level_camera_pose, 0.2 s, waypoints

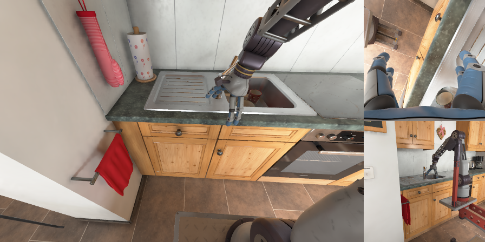R 159 314 402, -22 97 6, -35 -14 92, 126, tips 18 -79 144, 18 79 144, -18 79 144, -18 -79 144. Base. Camera 1260, 0 69 72, 100 0 0
R540578351478597506465486592126t500500500i500500500m500500500r500500500 B500500500

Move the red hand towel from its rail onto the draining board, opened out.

R534579347474596506473487595126t500500499r500500499
